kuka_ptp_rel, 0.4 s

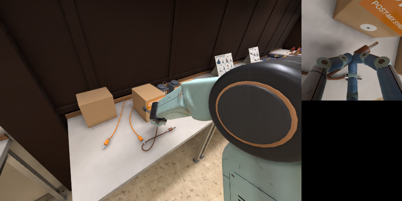R joints 1 5 119 118 -19 -37, 511 -78 74, 55 -30 -78, -6 -95 32, 3, tips 0 -7 146, 8 5 143, -9 7 147. Torso joints 154. Base. Camera 63 174 564, 76 -34 -55, -41 -91 0

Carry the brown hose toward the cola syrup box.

PTP_REL {A1 2.77, A2 0.50, A3 -7.80, A4 14.54, A5 -6.99, A6 -11.86}
GRIP(0.0)
